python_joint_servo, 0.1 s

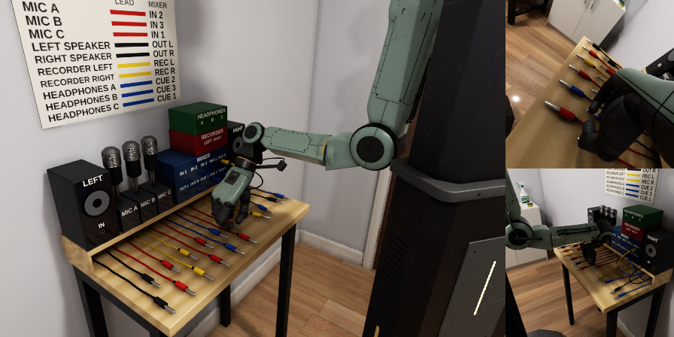R joints -35 -1 87 37 -87 -92, 301 302 29, 1 -1 -100, -57 82 -1, 5, tips 22 39 129, 24 74 131, 8 52 89, -14 48 80. Torso joints 789. Base. Camera -464 469 539, 88 -25 -39, -27 -96 2
arm.servo_j([-0.610, -0.012, 1.525, 0.637, -1.517, -1.602])
arm.gripper.move(0.005)
arm.move_thumb(0.022, 0.039, 0.129)
arm.move_index(0.024, 0.074, 0.131)
arm.move_middle(0.008, 0.052, 0.089)
arm.move_ring(-0.014, 0.048, 0.080)
torso.move(0.789)
base.move(0.000, 0.000, 0.000)

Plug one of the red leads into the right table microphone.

arm.servo_j([-0.608, -0.001, 1.506, 0.643, -1.525, -1.619])
arm.move_middle(0.008, 0.052, 0.090)
